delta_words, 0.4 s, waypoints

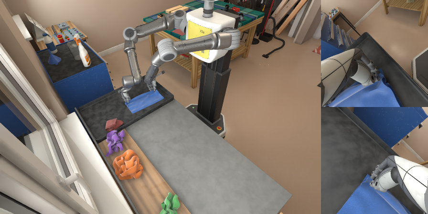R -341 1033 1092, 17 97 -18, -65 25 72, 1, tips 17 43 134, 24 60 135, 7 61 136, -11 55 132. L -130 1031 1219, 13 97 -20, 50 -24 -83, 0, tips 17 -39 134, 23 -55 136, 7 -53 136, -11 -51 131. Base. Camera 1061, -5 72 70, 100 7 0

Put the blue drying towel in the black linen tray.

R left 1 up 1 away 1 tipaway 0 close 1t500506497i500498498m500501498r500508500 L left 2 away 2 open 1t500491496i501501498m499496498r500491501 B500500500
